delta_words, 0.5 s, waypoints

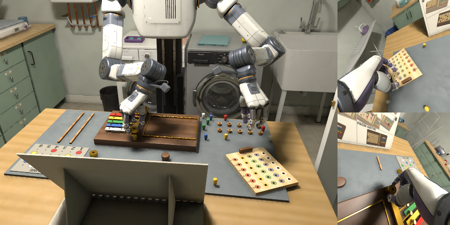R -137 553 895, 0 100 0, -81 1 -58, 16, tips 15 25 124, 15 69 126, 7 44 66, -10 42 59, -21 41 53. L 259 502 832, 0 100 0, -30 0 95, 12, tips 11 -26 124, 21 -72 125, 6 -34 78, -12 -67 121, -18 -33 68. Base. Camera 1490, -1 48 88, 100 2 0

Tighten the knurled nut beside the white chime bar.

R right 0 close 12t485509500i516491499m500500503r500499503l500500502 L right 0 close 1t500500500i500500500m500500500r500500499l500500500 B500500500
